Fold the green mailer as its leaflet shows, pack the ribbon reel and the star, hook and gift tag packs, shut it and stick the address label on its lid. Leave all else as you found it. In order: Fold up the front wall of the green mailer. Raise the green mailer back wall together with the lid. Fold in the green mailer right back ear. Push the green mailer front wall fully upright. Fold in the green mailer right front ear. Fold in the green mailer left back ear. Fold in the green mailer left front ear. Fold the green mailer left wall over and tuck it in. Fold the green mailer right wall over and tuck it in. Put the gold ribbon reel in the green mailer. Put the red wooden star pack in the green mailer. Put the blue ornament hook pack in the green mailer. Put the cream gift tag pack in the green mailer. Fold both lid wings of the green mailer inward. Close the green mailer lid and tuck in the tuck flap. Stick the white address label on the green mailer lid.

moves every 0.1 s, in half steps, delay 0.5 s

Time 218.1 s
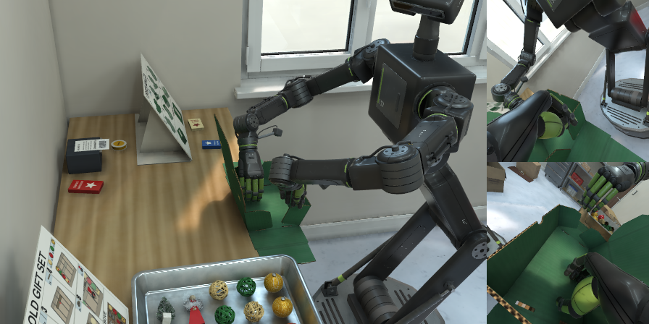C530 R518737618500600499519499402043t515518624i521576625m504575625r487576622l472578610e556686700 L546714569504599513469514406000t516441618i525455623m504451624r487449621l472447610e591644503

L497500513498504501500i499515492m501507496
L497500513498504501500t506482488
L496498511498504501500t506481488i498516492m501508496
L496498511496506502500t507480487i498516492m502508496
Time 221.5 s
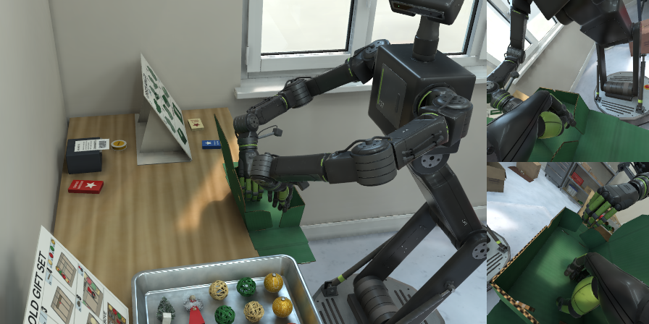C530 R518737618500600500519500402043t515518624i521576625m504575625r487576622l472578610e556686700 L537721573503600506457507410000t515439617i521455623m505451624r487449621l472447610e580646514

hold
L507494501504494500500t505482486i497516491m500508495r500499500l500499500
L514490497508486498500t502501499i499502498m499496500r499489502l498490502
L521488492510480497500t500532508i501478503m499477503r499475502l498480502
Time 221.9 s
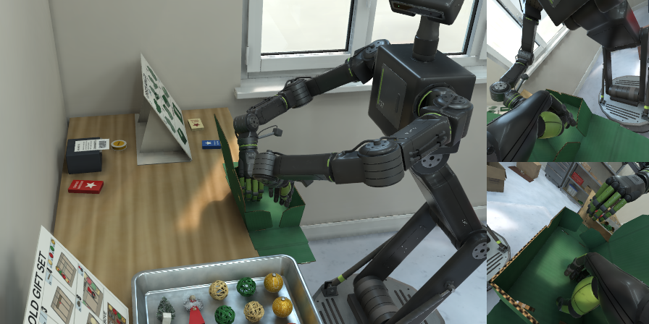C530 R518737618500600500519500402043t515518624i521576625m504575625r487576622l472578610e556686700 L538714571505599511462512408000t515438617i522454623m505451624r487449621l472447610e583645510

L523488488514476497500t500548508i501460503m499466502r500473500l499473501
L523490484516474496500t500548509i500464503r501481499l502478499
L521494478516472496500r501489499l502486498
L519498470517474498500t501519500i498491499m500493499r500492499l502492498
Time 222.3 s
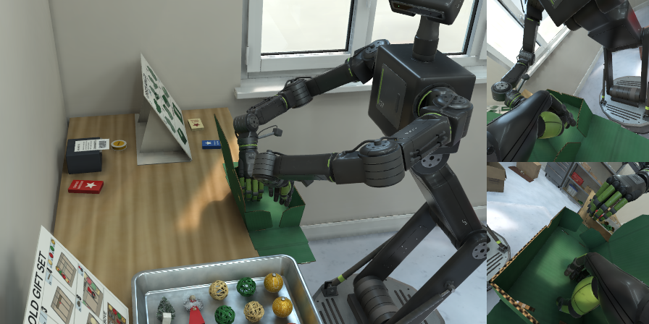C530 R518737618500600500519500402043t515518624i521576625m504575625r487576622l472578610e556686700 L538714572505599513464513408000t515438617i522454623m505450624r487449621l472447610e584645509

L519502461521476501500
L518510455522476500500
L517516453522476500500
L518520451521476501500
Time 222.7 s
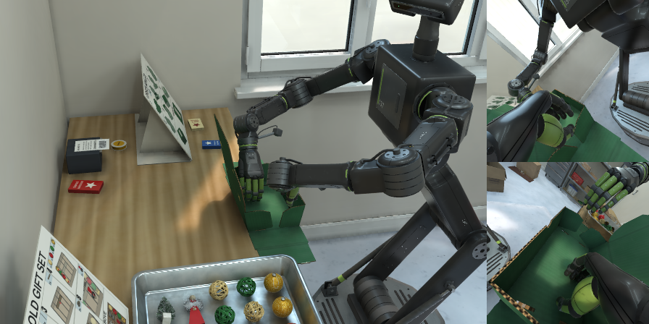C530 R518737618500600500519500402043t515518624i521576625m504575625r487576622l472578610e556686700 L543712569504597523481523405035t514473624i523424627m504422626r487422622l471420611e594646502

L517524449521478501500
L517528449521478503500
L517532449521478503500
L517540449522478504500e526522498
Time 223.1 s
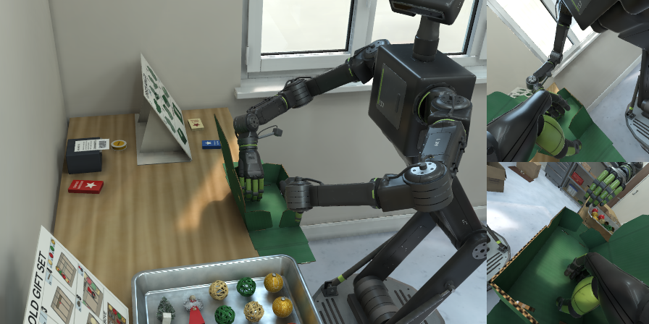C530 R518737618500600500519500402043t515518624i521576625m504575625r487576622l472578610e556686700 L547712562499593537499537407061t515491624i521415626m504415625r487414622l473412609e607650495

Rt500502500 L514548453523480506500
L512560465521484505500
L508564480518488504500
L504554494513494504500
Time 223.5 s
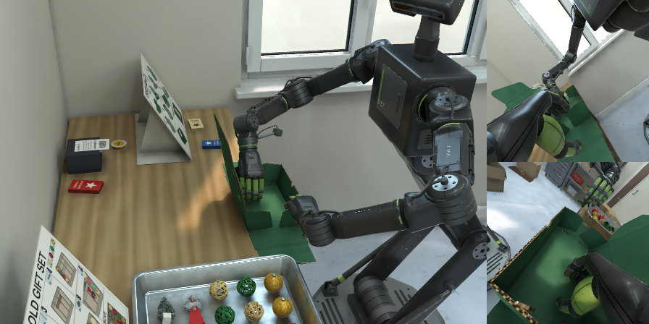C530 R518737618500600500519500402043t515518624i521575625m504575625r487576622l472578610e556686700 L550717551490585551514552416062t515492624i521415626m504415625r487414622l473412609e619655491

R505522506 L498540501
L497522504
L499506503500500500500
hold
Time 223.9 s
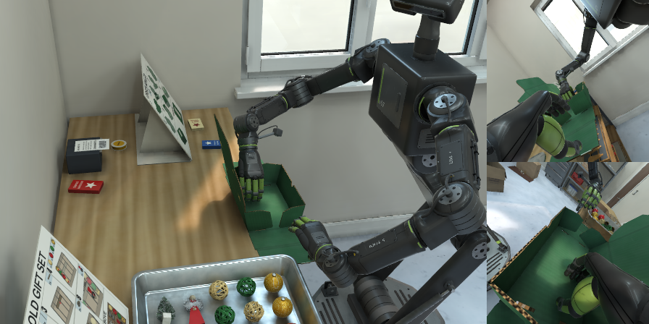C530 R518737618500600500519500402043t515518624i521575625m504575625r487576622l472578610e556686700 L553728541479575562524566429062t515492624i521415626m504415625r487414622l473412609e622661492

L501498502
hold
L497498508
Rt501502501 L495498516
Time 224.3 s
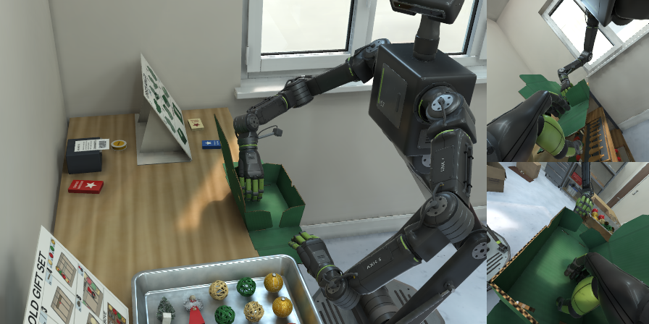C530 R518737618500600500519500402043t515518624i521575625m504575625r487576622l472578610e556686700 L553736540476571567524571434062t515492624i521415626m504415625r487414622l473412609e619669495

L491496527
L488494533
L488490530
L490484525
L495474516
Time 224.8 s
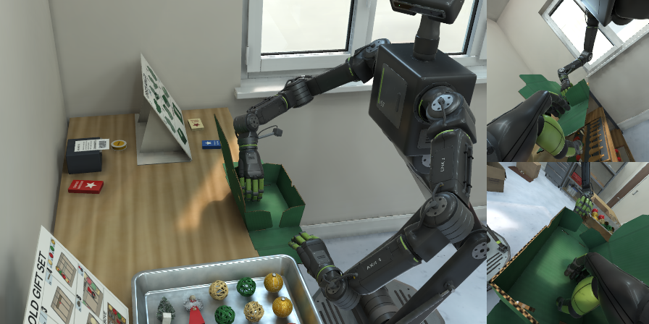C530 R518737618500600500519500402043t515518624i521576625m504575625r487576622l472578610e556686700 L553737540475571567524571434062t515492624i521415626m504415625r487414622l473412609e619669495

Rt501501500 L498466510
L500464504499502498500
L500462504
L499462507500502500500t500499501
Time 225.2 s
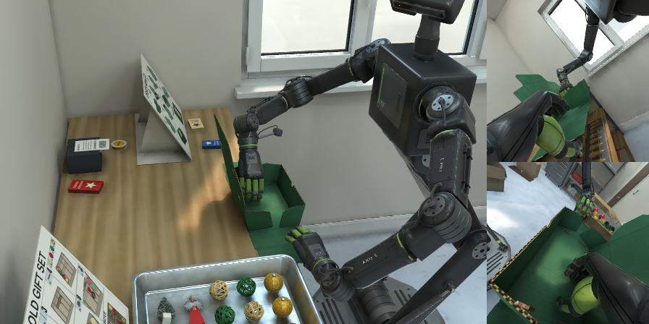C530 R518737618499600500519500402042t515518625i521576625m504575625r487576622l472578610e556685700 L550736546476571567524571434062t515492624i521415626m504415625r487414622l473412609e618669495

Rt501501500 L497462508t500498501
L498464510500502500500
L496464515t500498500
L496466518500502500500
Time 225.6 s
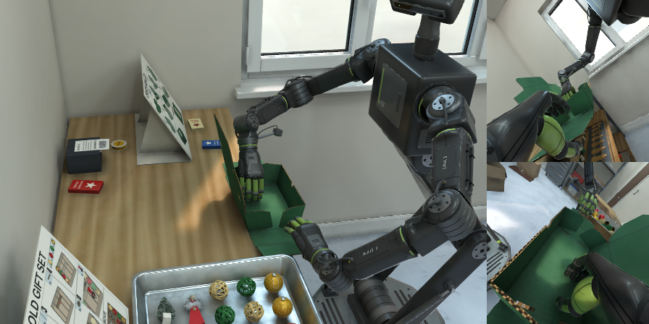C530 R518737618499600500519500402042t515518625i521576625m504575625r487576622l472578610e556685700 L550730548476571566524571433063t515493624i521415626m504415625r487414622l473412609e620666494

L494466519
Ri501501501 L494466519500502500500
L493466521500504500500
Rt501502500 L491468522
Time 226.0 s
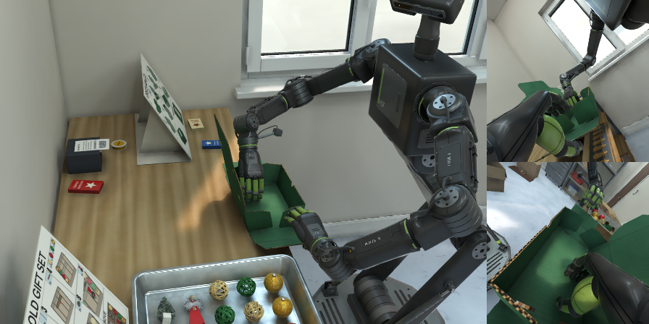C530 R518737618500600500519500402043t515518625i521575625m504575625r487576622l472578610e556686700 L549722550477571567523571433063t515492625i521415626m504415625r487414622l473412609e622662492

L491470522500502500500t499497499
L489472523500502500500e488486499
L488474526500504500500
Ri500502500 L485476528
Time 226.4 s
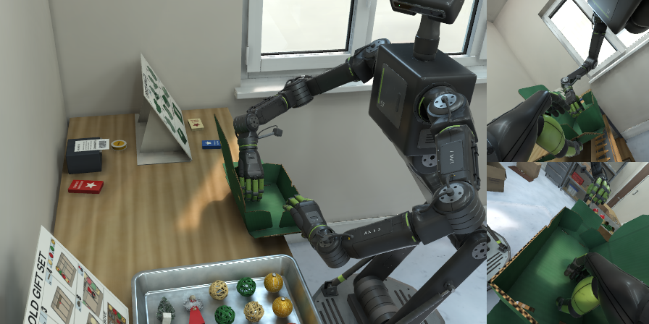C530 R518737618500600500519500402043t515518624i521575625m504575625r487576622l472578610e556686700 L548715553478571567522570433063t515493625i521415626m504415625r487414622l473412609e622659491

L485478528500502500500
L486480530500504500500
L486482530
Rt500502499i500501500 L484482530
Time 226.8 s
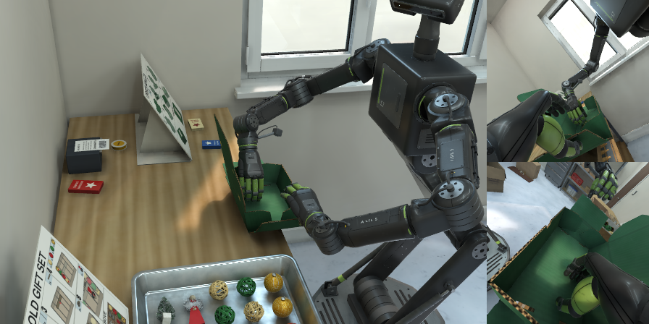C530 R518737618500600499519499402043t516518624i521575626m504575625r487576622l472578610e556686700 L546709558480571568521571432062t515492624i521415626m504415625r487414622l473412609e621657491

L482484531500502500500t499499501
Rt500502500 L482486531
Ri500501501 L482490531501502502500
L484494530t499499500
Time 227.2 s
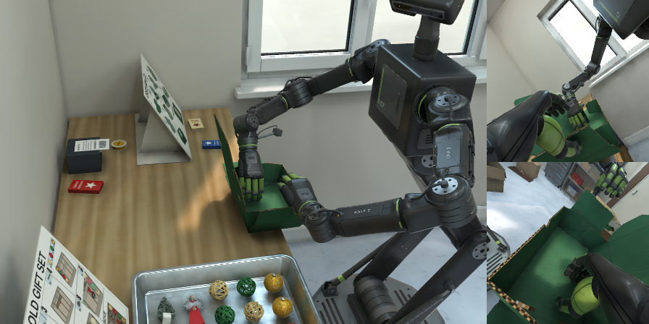C530 R518737618500600500519500402043t515518624i521576625m504575625r487576622l472578610e556686700 L543704563481571568520570432061t515491624i521415626m504415625r487414622l473412609e617656492

L485498532
L486498534
R505524506 L487500536
L490502530
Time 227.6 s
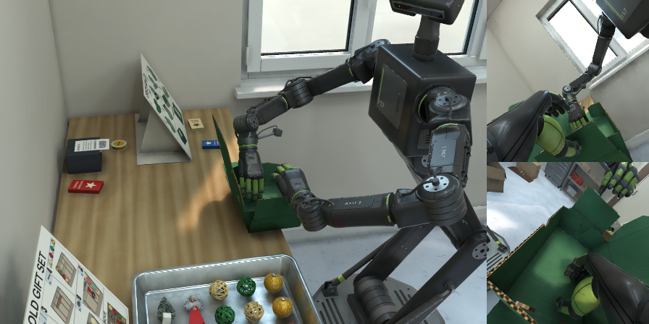C530 R518738618500600499519499402043t515518624i521576625m504575625r487576622l472578610e556686700 L540701570482571568519570431062t515492625i521415626m504415625r487414622l473412609e613656493

L493502521t499500500
L496500513
hold
hold
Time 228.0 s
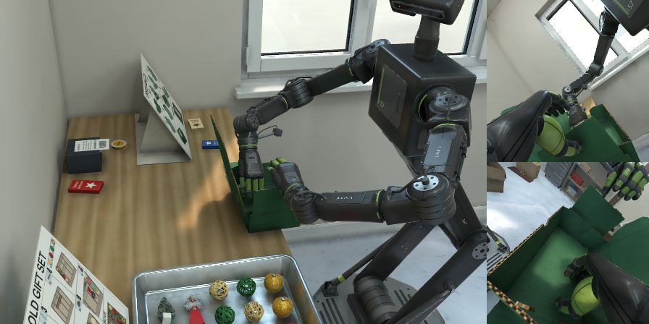C530 R518737618500600499519499402043t515518624i521575625m504575625r487576622l472578610e556686700 L536700576482571569518571432062t515491625i521415626m504415625r487414622l473412609e608657495

Rt500503501i500502500
L501500497
L504500487t500501500
L507500474
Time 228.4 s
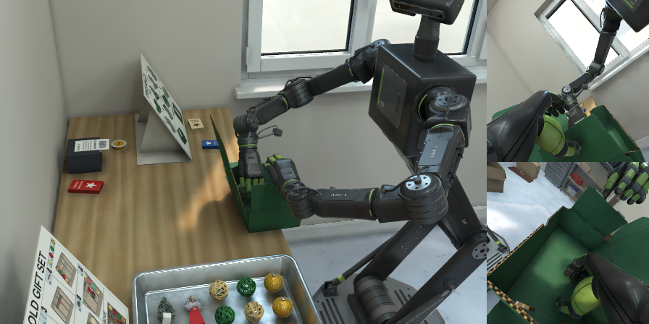C530 R518737618500600499519499402043t515518624i521575626m504575625r487576622l472578610e556686700 L535701581482571569518571432061t515491625i521415626m504415625r487414622l473412609e605658497

R506522504i499501500 L512500458500502500500
Rt500501500 L520502445
L520510441
L516518438
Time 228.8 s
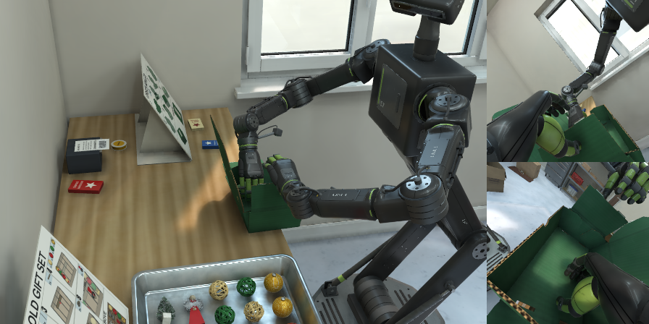C530 R518737618500600500519500402042t515519625i521576625m504575625r487576622l472578610e556686700 L535701580482571569518571432062t514491625i521415626m504415625r487414622l473412609e605658497

Ri500500501 L514518439
L513516442
L515512441
L520510441
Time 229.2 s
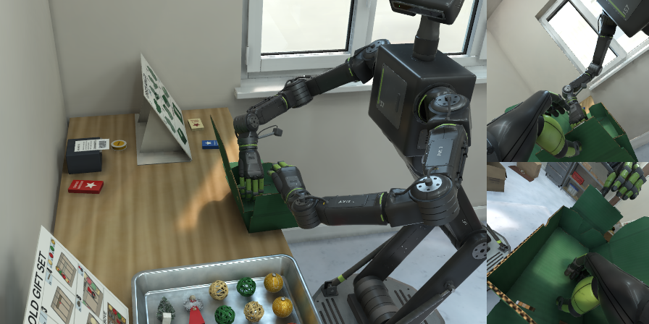C530 R518737618500600500519501402042t515519625i521576625m504575625r487576622l472578610e556686700 L538701570483571569517571432063t514493625i521415626m504415625r487414622l473412609e610657495

L520510441e513492495
L518514446
Ri501502500 L512516461
L510520475
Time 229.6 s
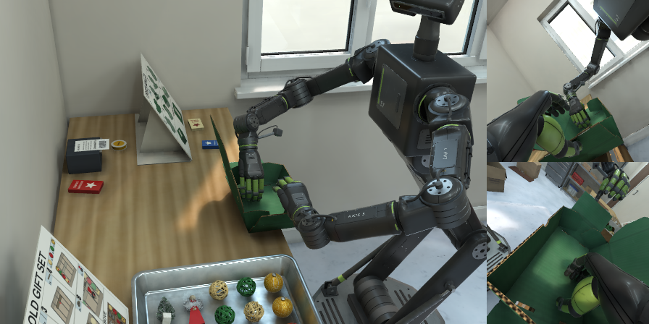C530 R518737618500600500519500402043t515518625i521575626m504575625r487576622l472578610e556686700 L541705556483570569517571432063t515493625i521415626m504415625r487414622l473412609e615657493

L505512488
hold
hold
hold
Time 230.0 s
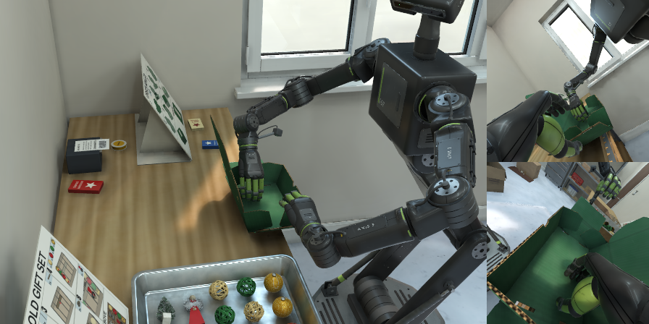C530 R518737618500600500519500402043t515518625i521575626m504575625r487576622l472578610e556685700 L545708544483570569517571432063t515493625i521415626m504415625r487414622l473412609e619656492

hold
L505500493497498499500
Ri500501500 L512506483496496500500
L517520476495494498500
L518534478495492498500
L514546488495490498500
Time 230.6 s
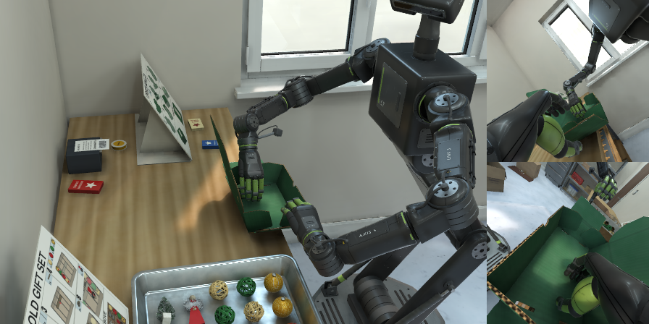C530 R518737618500600500519500402043t515518625i521576625m504575625r487576622l472578610e556685700 L546711541483571569517571432063t515493625i521415626m504415625r487414622l473412609e619657492

Rt500501500 L507548501495492498500
Ri500501501 L503542505
L499530503498498501500
L501516502
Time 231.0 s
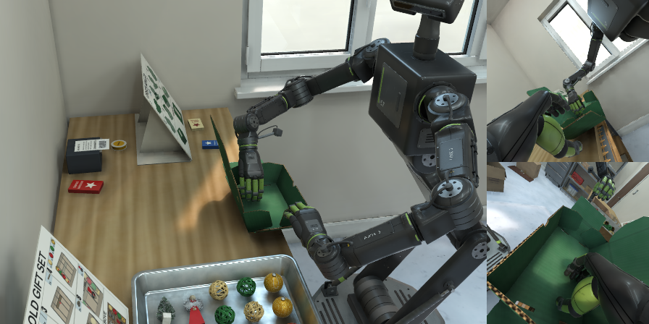C530 R518737618500600500519500402043t515518625i521576625m504575625r487576622l472578610e556685700 L548713538481572566519569430063t515493625i521415626m504415625r487414622l473412609e621657491

L501504502
hold
hold
Ri500502500
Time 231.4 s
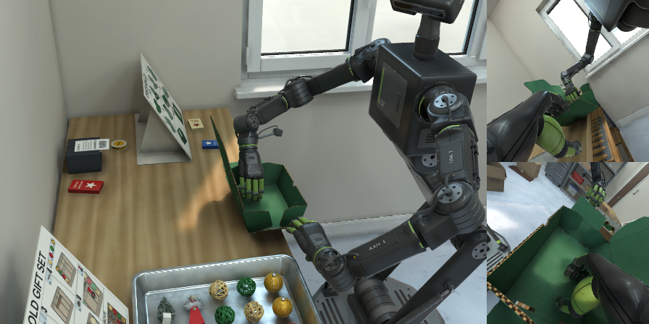C530 R518737618499600500519500402043t515518624i521576625m504575625r487576622l472578610e556685700 L550723536479575563524567429063t515493625i521415626m504415625r487414622l473412609e622660492

hold
L499496503
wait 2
Rt501502500
hold
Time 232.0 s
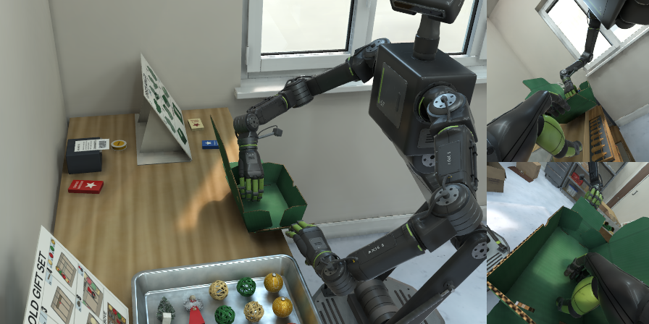C530 R518737618500600500519500402043t515518624i521575625m504575625r487576622l472578610e556685700 L550725536478575563524567429063t515493625i521415626m504415625r487414622l473412609e621661492

hold
L497498508
L495498516
L493494526502500499500
Ri500502501 L491492531503502501500
L491492536502502499500m500500501
L489494541502504499500
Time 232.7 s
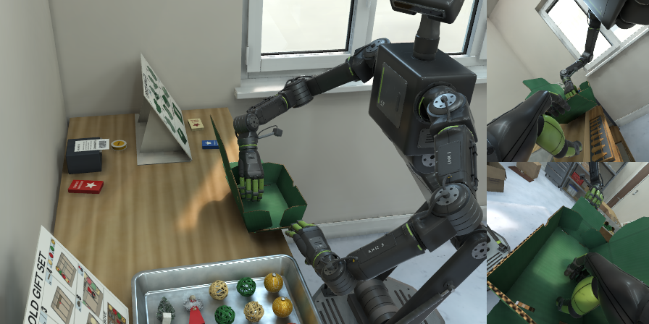C530 R518737618500600500519500402043t515518624i521576625m504575625r487576622l472578610e556685700 L550725536478575563524567429063t515493625i521415626m504415625r487414622l473412609e621661492

R505524506t501503500 L487494540
L485486537502504499500m500503501
L487476527503504501500m500501500
L489476523503504501500m500499500
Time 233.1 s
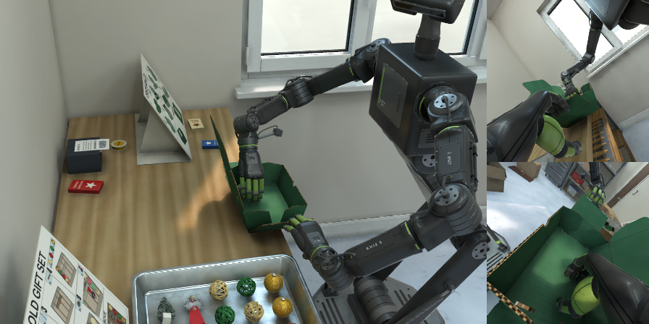C530 R518737618499600500519500402043t515517624i521575625m504575625r487576622l472578610e556685700 L549723540478573565523569431064t515493625i521415626m504413624r487414622l473412609e621661492

Ri500502500 L488478526500504500500
L489482528500504500500
L488484530500504500500
L488484530500504500500e484492504
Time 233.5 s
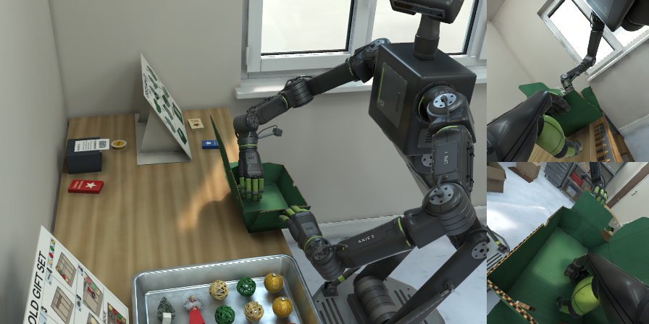C530 R518737618500600499519499402042t515518624i521576626m504575625r487576622l472578610e556686700 L546720548479571567521570432062t515493625i521415626m504416626r487414622l473412609e619662493

L488484530m500499499
L488488533500502500500
L488492535
L490492534m500498500
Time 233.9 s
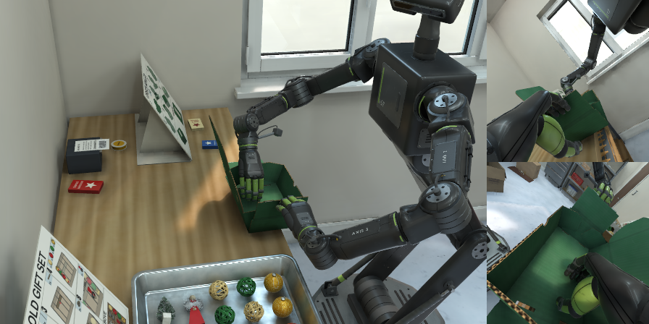C530 R518737618500600500519500402043t515518624i521576625m504575625r487576622l472578610e556685700 L544716553481571568519571432063t515493625i521415626m504415626r487414622l473412609e616661493

L490494534
L489494537
L489496537
L488498535i500499500m500501501
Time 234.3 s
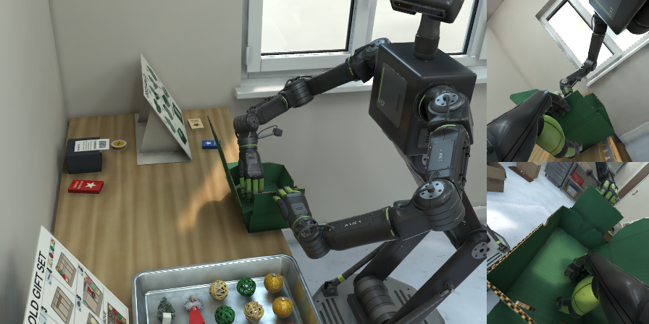C530 R518737618500600500519500402043t515518624i521576625m504575625r487576622l472578610e556685700 L541713560483571568518571431063t515493625i521415626m504415625r487414622l473412609e613660494

L488504535
Rt501502501 L490508534i500498500m500501500
L494508528
L495504521i500497500
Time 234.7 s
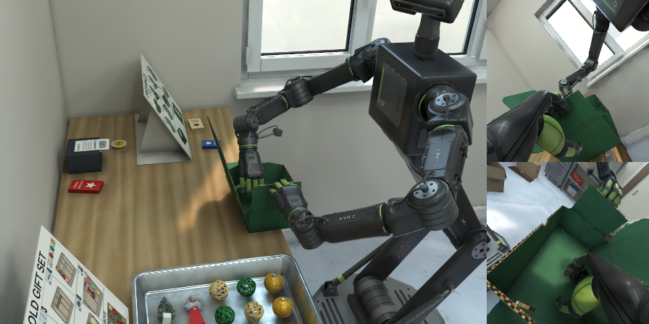C530 R518737618500600500519500402043t515518624i521576625m504575625r487576622l472578610e556685700 L539712567483571568518571431063t515493625i521416626m504413625r487414622l473412609e610661496

L497502513
hold
R505522506
Rt501501500
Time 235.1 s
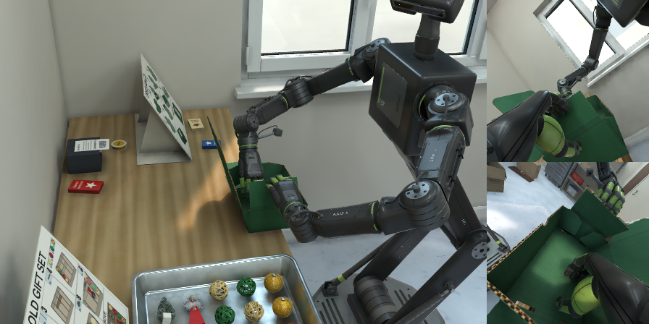C530 R518737618500600500519500402042t515518624i521576625m504575625r487576622l472578610e556685700 L537713574483571569518571431062t515493625i521416626m504415625r487414622l473412609e607663498

Ri501501501 Li500497500
L498502505
L497504508497500499500
R507522505t500501500 L498506510496500500500i500497499
L498506510496500500500
Ri500502500 L498508510495500498500
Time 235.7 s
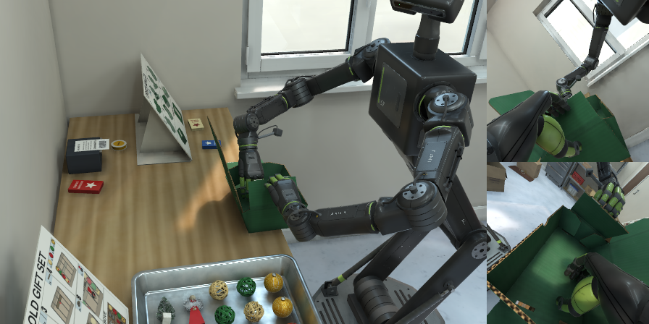C530 R518737618500600500519500402042t515519625i521576625m504575625r487576622l472578610e556685700 L536714576483571569518571432063t515493625i521415626m504414625r487414622l473412609e605664498

L498510510493500499500
L498510510493500499500i500502501
L500510509492500497500m500501501
L499508507492500497500
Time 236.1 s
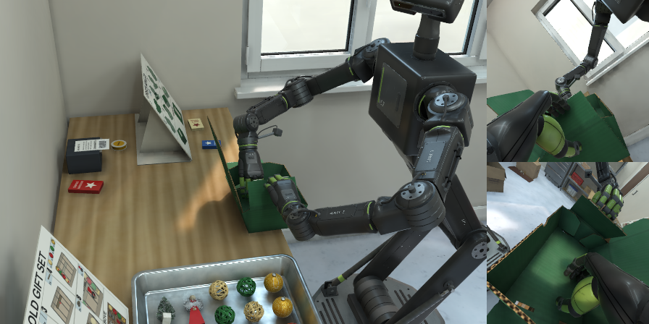C530 R518737618500600500519500402042t516518625i521575626m504575625r487576622l472578610e556685700 L536715577483572568518570430064t515493625i521414625m504414625r487414622l473412609e605664499

L497508508490500498500
Ri500501500 L498508510489500496500m500503500
L498508510489500496500
L500506509492500497500m500504500
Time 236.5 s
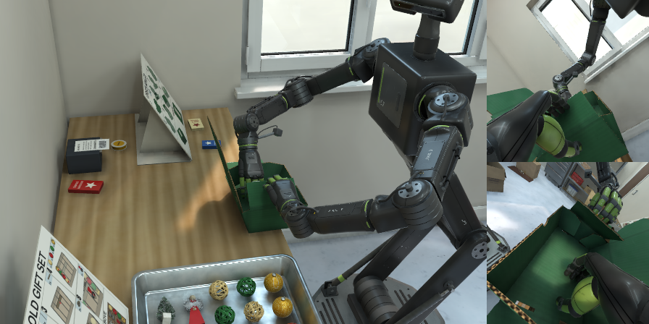C530 R518737618500600500519500402042t515518624i521576625m504575625r487576622l472578610e556685700 L535717578483574565518567428065t515493625i521412625m504413625r487414622l473412609e603664499

Rt501500500 L501506506495500498500
Rt501500500 L500504504
Rt501500500
Rt500501500i500501501
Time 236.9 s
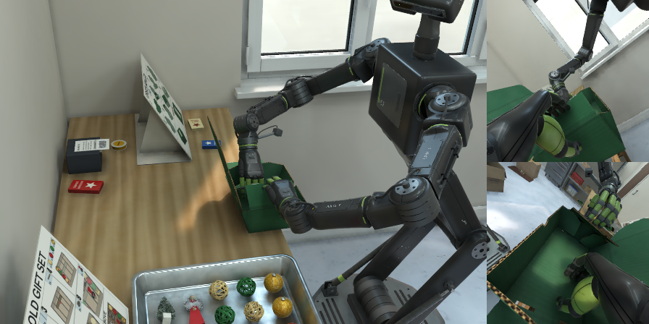C530 R518737618500600500519500402042t515518624i521576625m504575625r487576622l472578610e556685700 L535719580485579559519561423064t515492625i521414626m504413625r487414622l473412609e602662500

Lm499504500
L501502502497500499500
Rt500501500 L503502501496500500500
L503502501493500499500
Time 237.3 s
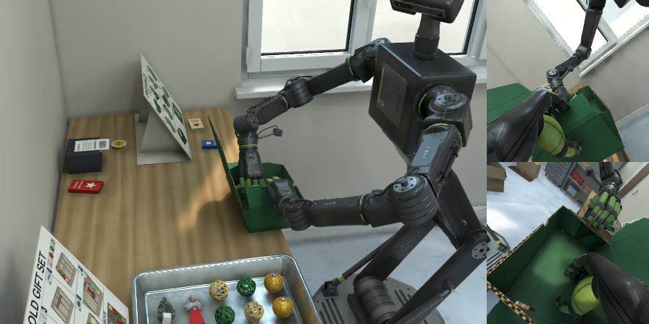C530 R518738618500600500519500402043t515518624i521576625m504575625r487576622l472578610e556685700 L535720580486581557520559422064t515492625i521414626m504414625r487414622l473412609e601661500

L504502500492500497500
R505522506 L505504502489500496500m501504500
Ri500502500 L504506503487500496500
L504508504487500496500
L504510504487500497500
